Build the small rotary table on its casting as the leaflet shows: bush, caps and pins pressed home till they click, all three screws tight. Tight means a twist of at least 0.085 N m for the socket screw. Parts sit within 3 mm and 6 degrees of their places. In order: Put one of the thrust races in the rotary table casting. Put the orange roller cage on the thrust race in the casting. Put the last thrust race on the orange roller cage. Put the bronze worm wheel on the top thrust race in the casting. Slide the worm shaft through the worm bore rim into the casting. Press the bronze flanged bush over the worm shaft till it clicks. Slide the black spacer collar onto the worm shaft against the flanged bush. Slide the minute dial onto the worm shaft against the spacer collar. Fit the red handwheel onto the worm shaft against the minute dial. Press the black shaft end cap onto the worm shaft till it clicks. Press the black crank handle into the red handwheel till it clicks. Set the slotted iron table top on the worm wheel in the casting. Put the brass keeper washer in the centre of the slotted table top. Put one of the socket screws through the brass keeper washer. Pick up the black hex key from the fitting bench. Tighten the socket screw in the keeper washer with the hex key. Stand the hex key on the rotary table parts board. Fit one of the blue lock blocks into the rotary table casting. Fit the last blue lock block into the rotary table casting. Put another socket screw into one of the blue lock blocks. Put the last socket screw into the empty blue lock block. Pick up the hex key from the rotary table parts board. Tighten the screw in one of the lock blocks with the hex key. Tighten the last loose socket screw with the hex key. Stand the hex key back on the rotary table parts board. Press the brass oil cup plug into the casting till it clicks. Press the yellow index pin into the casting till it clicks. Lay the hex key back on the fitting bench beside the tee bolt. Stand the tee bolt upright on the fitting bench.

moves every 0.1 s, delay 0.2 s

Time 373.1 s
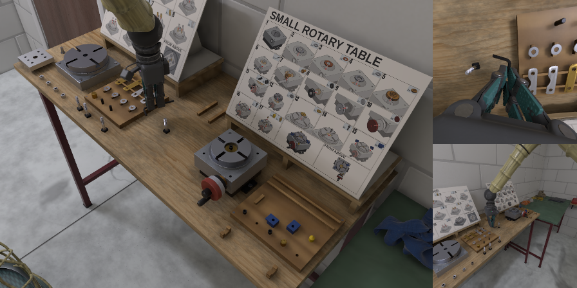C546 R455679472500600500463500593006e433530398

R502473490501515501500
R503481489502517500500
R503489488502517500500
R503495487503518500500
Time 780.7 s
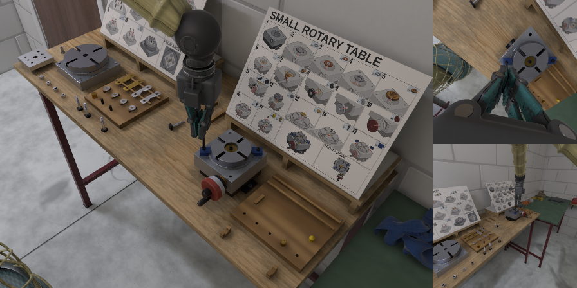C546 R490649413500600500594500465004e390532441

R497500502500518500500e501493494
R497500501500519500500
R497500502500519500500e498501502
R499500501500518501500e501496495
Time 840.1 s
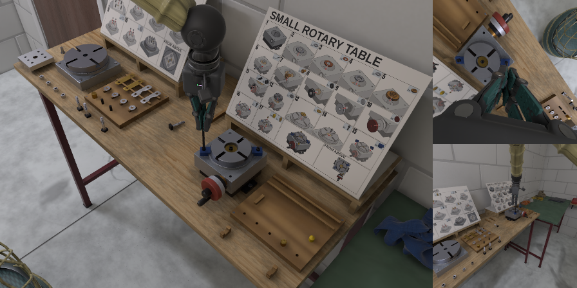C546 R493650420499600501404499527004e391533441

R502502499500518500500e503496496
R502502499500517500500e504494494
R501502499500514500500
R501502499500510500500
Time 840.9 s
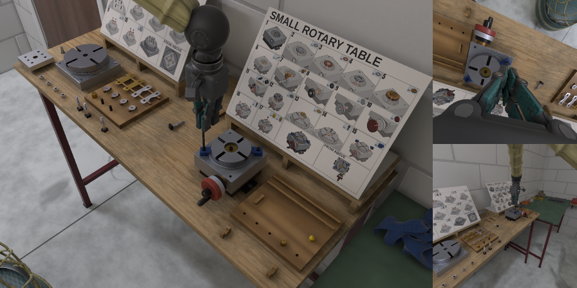C546 R494650420500600500425500566004e391535442

R500502500
hold
R499502500500503499500
R501502499500508500500
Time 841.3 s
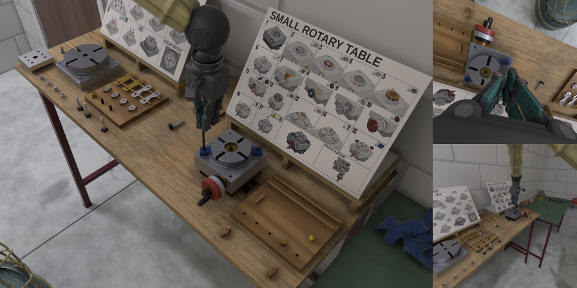C546 R494650420499600500425499566004e391535442

R501502499500513500500
R501502498500516500500
R501502499499518500500e500503502
R501502499499518500500e504495494
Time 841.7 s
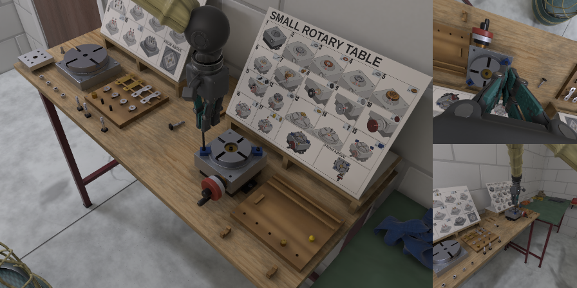C546 R495650419499600500433499574004e391536444

R501502498500518500500
R501502497501519500500e502503501
R501502498500519500500
R501502498499518500500
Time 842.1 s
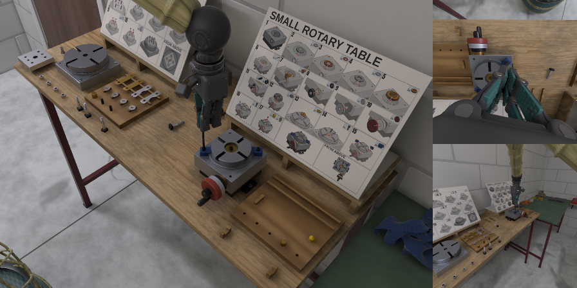C546 R495650419500600500455500589004e392536443

R500502498499518499500
R500502498500518499500
R501502497500518500500e500507505
R501502497500518500500
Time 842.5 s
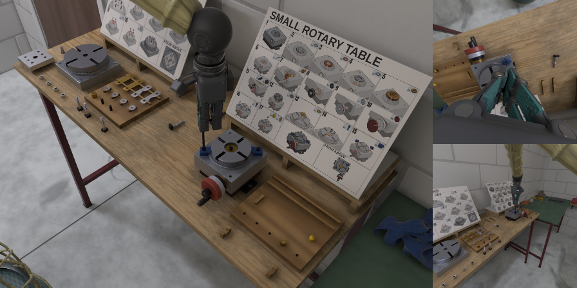C546 R495650418499600500482500598004e391540446

R500502498499515500500
R499502499499510499500
R499502500499505499500
R500502500
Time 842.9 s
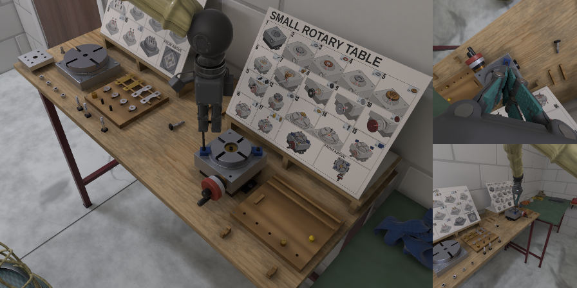C546 R496650417499600501508499600004e391543448

hold
hold
hold
R500501500500499500500
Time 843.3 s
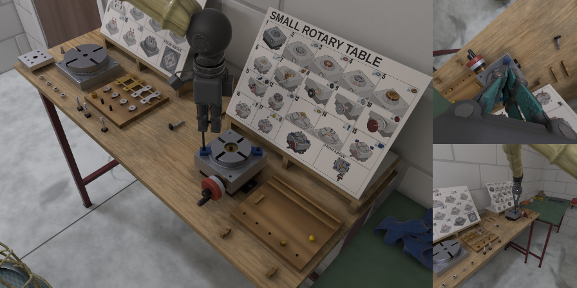C546 R495650416499600500512500599004e391543448

R500500500500498500500
R500499500500497500500
R500498500500496499500
R500497500500496499500
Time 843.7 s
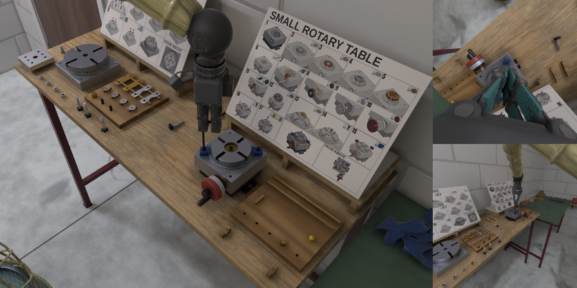C546 R496650416499600500511500599004e391543448

R500496501499496500500
R500497501499497500500
R500498501500498500500
hold
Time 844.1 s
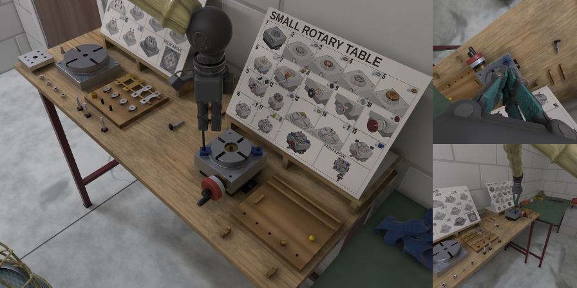C546 R496649417499600500505500600004e391542448

hold
hold
R500499501500496500500e500495497
R500499501500491500500
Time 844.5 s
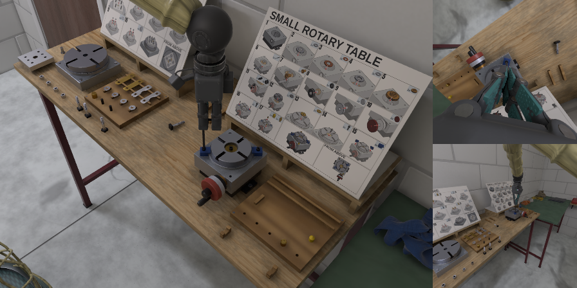C546 R496649417499600500504500600004e390542448

R500499502500484500500
R499500504500477500500
R498500505500471500500e501486490
R498499504500468500500
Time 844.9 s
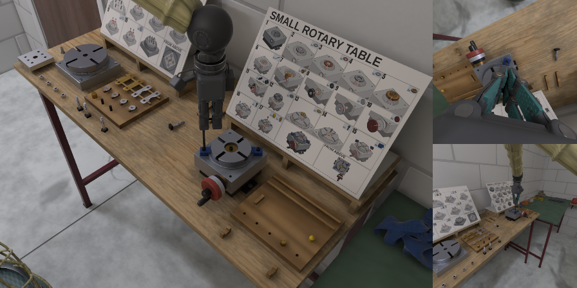C546 R496649417499600500485500599004e391540446

R497499503500466500500
R497500504501465500500e502483485
R497500503501466500500
R496499503500465500500e502483483
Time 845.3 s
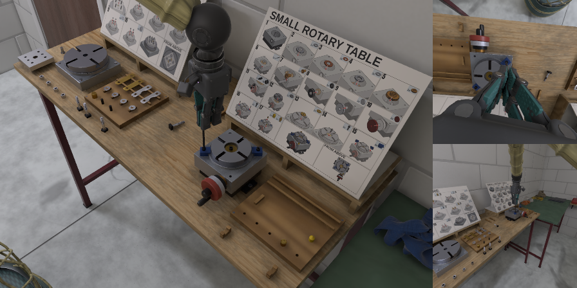C546 R495649419500600500440500580004e392534442

R495499503500466500500
R495499503500465500500
R495499502500465500500e504482481
R495499501500465500500
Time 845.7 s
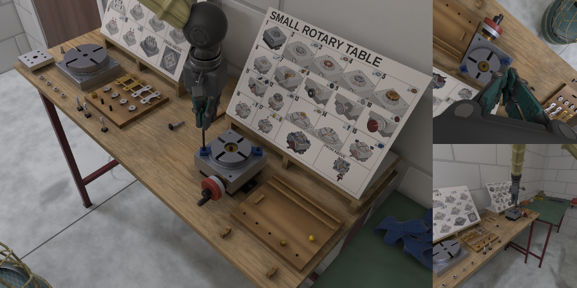C546 R493649421500600500408500539004e393527435

R495499499501466500500
R494500499501466500500e507483476
R495499499500465500500
R496499498500465500500e504489484
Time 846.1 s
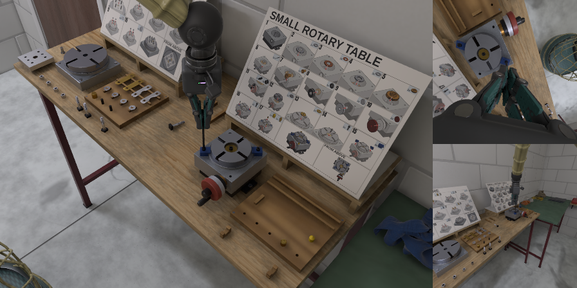C546 R491649421500600500401500487004e395520426

R495500498500466500500e501494491
R495500498500466500500e498497498
R496499497500466500500e497499501
R497499496500466500500e499499499
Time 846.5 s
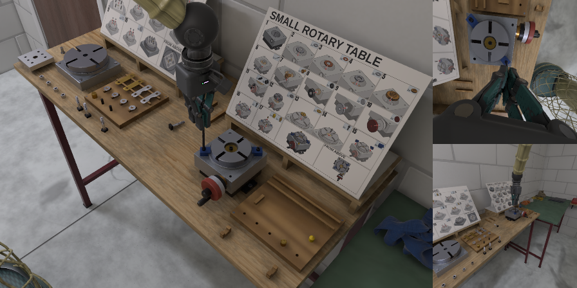C546 R489649420500600500421500438004e396515419

R497500495500465500500e499499499
R498500495500465500500e499500500
R498499497500465500500e499499499
R498499497500466500500e500499499
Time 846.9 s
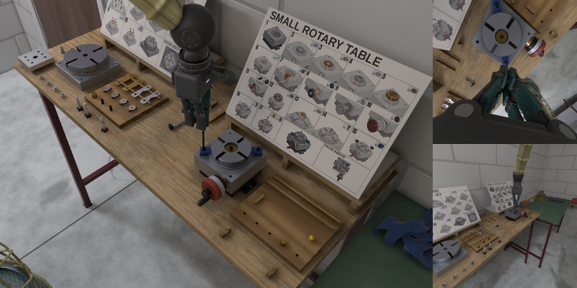C546 R488649418500600500463500407004e396514419

R499500495500466500500e500500500
R500500495500466500500e502500499
R501500495500465500500e502500499
R502499496500465500500e501501500
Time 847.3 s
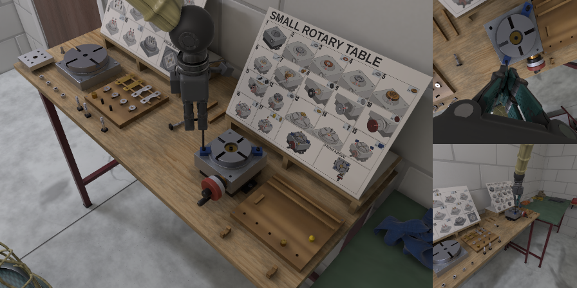C546 R488649416500600500515500401004e395514418

R502500496500466500500e502501499
R503500496500465500500e503501499
R503500496500465500500e503501500
R503499497500465500500e503501499
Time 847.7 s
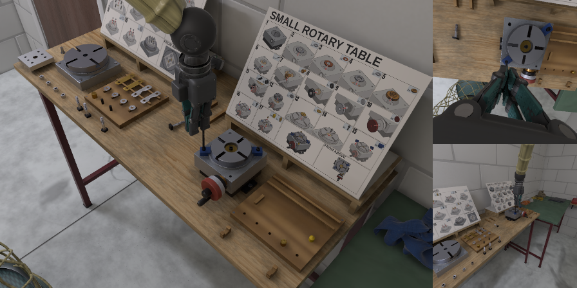C546 R489649414500600500562500422004e396514418

R503499498500466500500e502501500
R504500499500465500500e502502501
R504500500500465500500e503502500
R505499500500465500500e503502501
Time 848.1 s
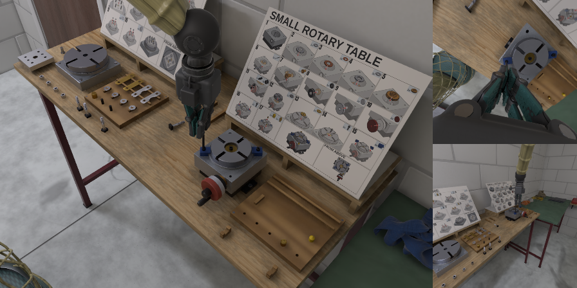C546 R490649413500600500593500464004e397514418

R505499500500465500500e502503502
R504499501500467500500e503501499
R504500501500469500500e504499495
R503500500501474500500e503501499
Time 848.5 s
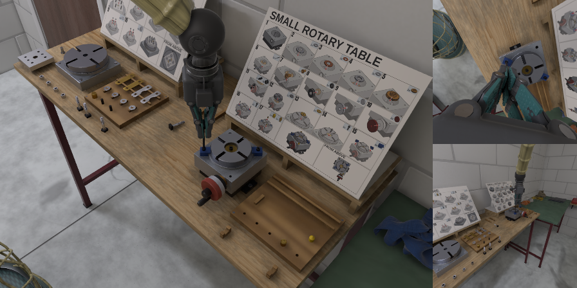C546 R492649413500600500599500517004e399515418

R502500500501482500500
R501499501500488500500
R500499501
hold
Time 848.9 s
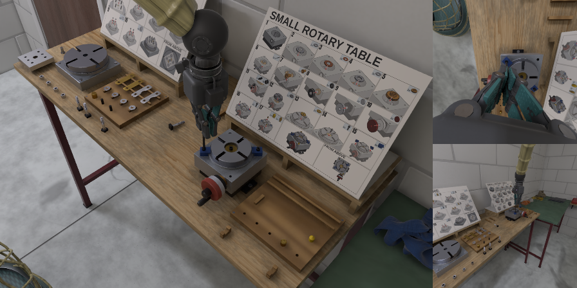C546 R494649413499600500587500549004e400516417

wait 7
R499500500
R499501500
hold
R500501500
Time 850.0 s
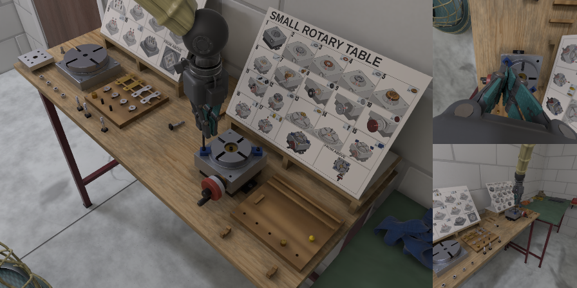C546 R494649414499600500586500551004e401515416

R500501500
R499501500
R499501500
hold
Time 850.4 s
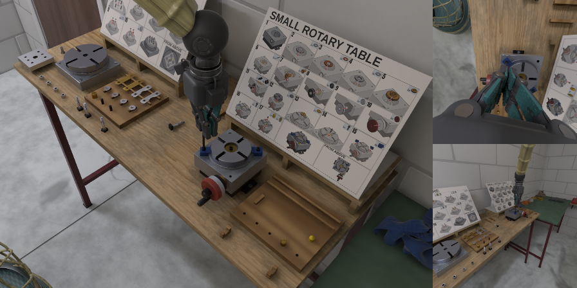C546 R494650414499600500586500551004e401516416

R500501500
R500502500
hold
R500501499
hold
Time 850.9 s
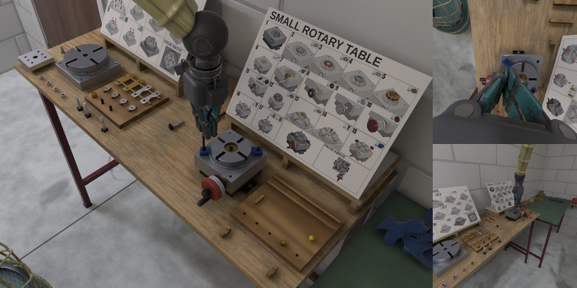C546 R494650414499600500586500551004e401516416

hold
hold
hold
hold
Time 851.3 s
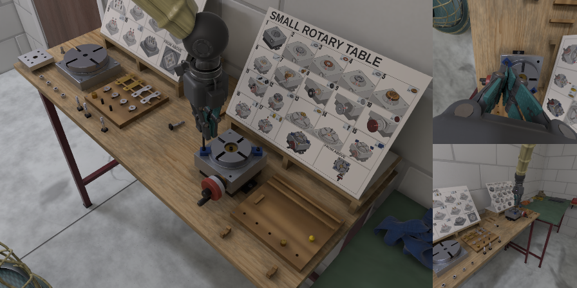C546 R494650414499600501586500551004e402516416

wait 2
R499500499499503499500
R498500499499507499500
R498500499499512500500
R498500499499516500500
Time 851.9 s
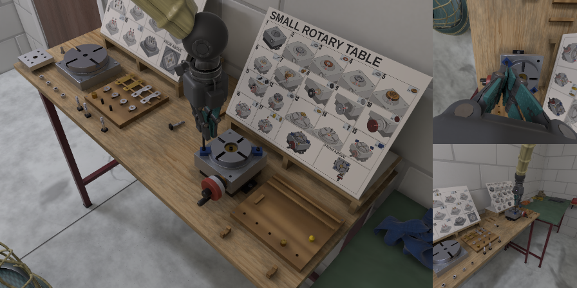C546 R494650413500600501588500548004e401516416

R497500500499517500500
R497500500499517500500
R497500500499518500500
R497500499500518500500
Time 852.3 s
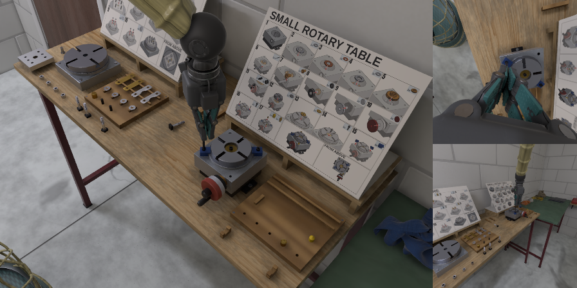C546 R493650413500600500596500526004e399518421

R497500500500517500500
R497500501499517500500
R498500501499513501500
R499500501499509501500
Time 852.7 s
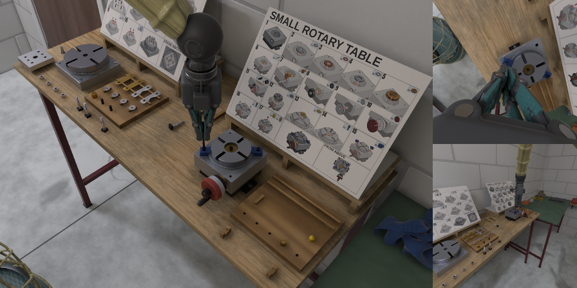C546 R492650413500600501600500500004e396520426

R499500500500505500500
hold
hold
hold
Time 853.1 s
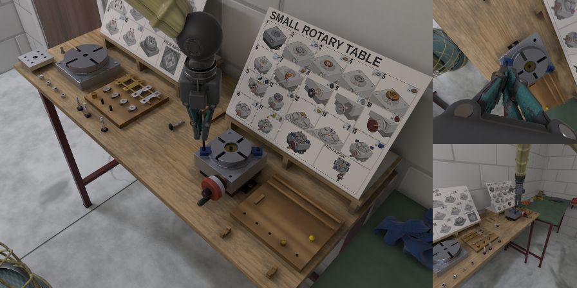C546 R491650413500600500599500488004e394523430

R499501500500503500500
R498501500500507500500
R498501500500512500500
R498501500500516501500
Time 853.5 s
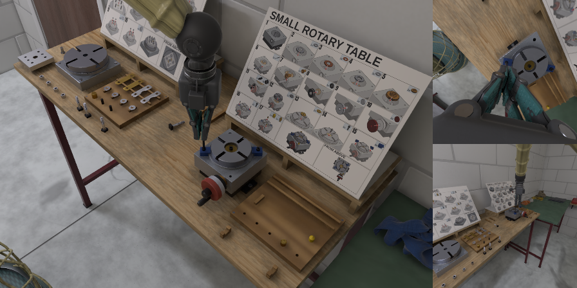C546 R491650413500600500599500485004e394523430

R498501501499518501500
R497501500499518500500
R498501501499517500500
R498501501499517500500
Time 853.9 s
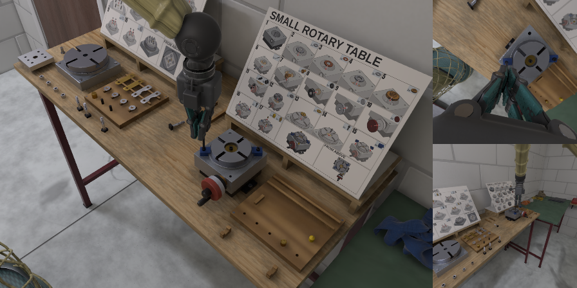C546 R490650413499600500592501462004e393526434

R498501501499514500500
R498501500500509500500
R499501499500505500500
R499501500
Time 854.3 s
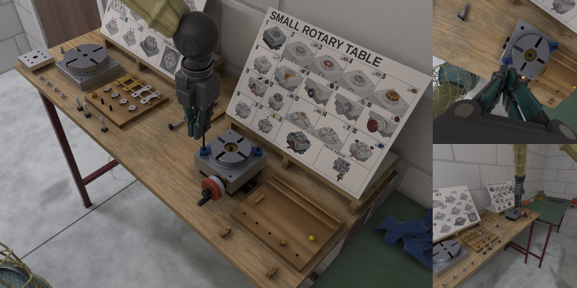C546 R490650414500600500582500442004e390529438

hold
hold
R499501500500503500500
R498501500500507500500
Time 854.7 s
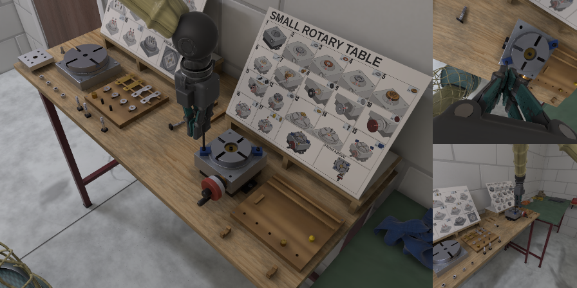C546 R489650414500600500580500440004e390530438

R499501502499512501500
R498501502499516501500e499502502
R497501502499517500500e500495496
R498501501500517500500
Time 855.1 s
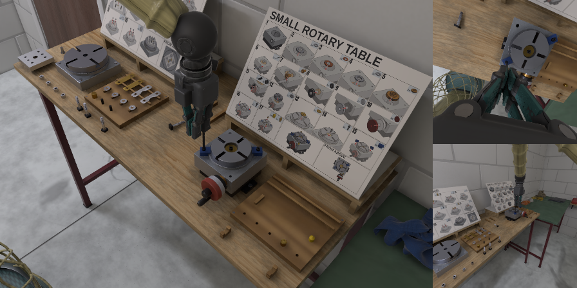C546 R489650414500600500571500429004e389531440

R499501502500518501500e501498498
R499501502500518501500e502495495
R498501501500514500500
R499501501500509500500
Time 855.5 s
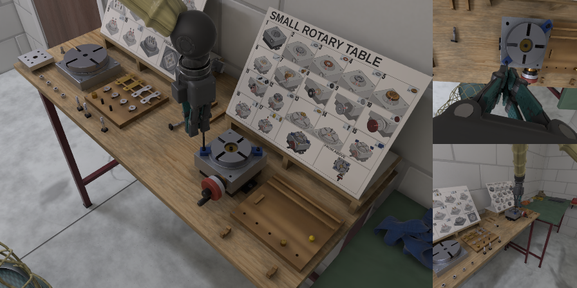C546 R488650415500600500550500413004e389530439

hold
R500501500499502501500
R499501499500501500500
R499501500
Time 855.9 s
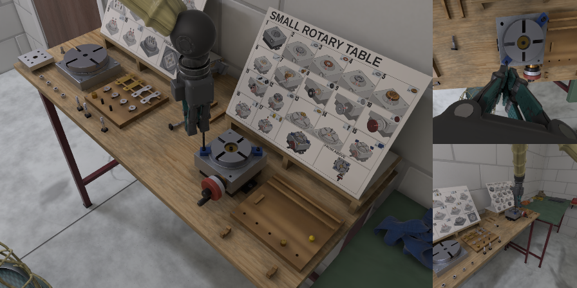C546 R488650415500600500539500408004e389530439

hold
R500501501499503501500
R499501501500507500500e500501501
R499501502500512500500e500497497
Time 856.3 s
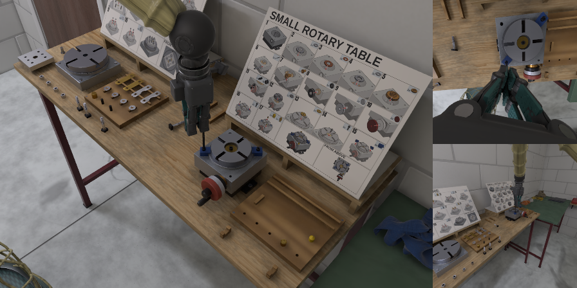C546 R488650415500600500538500408004e388530439

R499501502500516500500e502496495
R499501502500517501500e501499498
R499501502500517501500e501498498
R500501502500518501500e502497496
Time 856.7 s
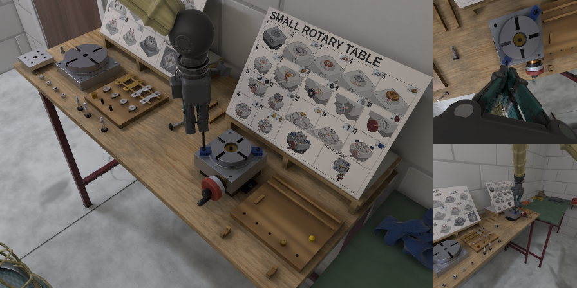C546 R488650416500600500520500402004e388529439

R499501502500517500500
R499501502500514500500e499503504
R500501502499510501500
hold
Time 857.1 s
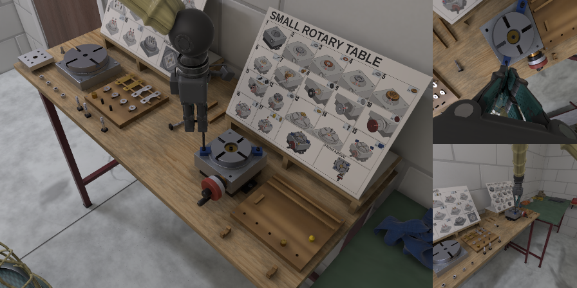C546 R488650417500600500494501400004e388529438

hold
hold
R499501501500504500500e501498497
R499501501500508500500e502496495
